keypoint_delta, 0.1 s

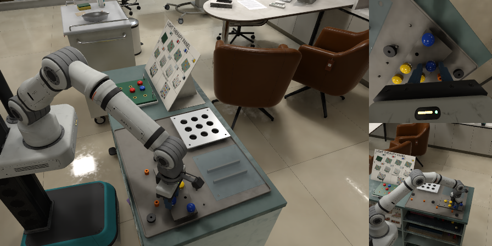R -31 751 476, 0 100 0, -39 0 -92, 42. Base. Camera 781, 1 66 75, 100 -1 0

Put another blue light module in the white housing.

R500499500485501463516501537
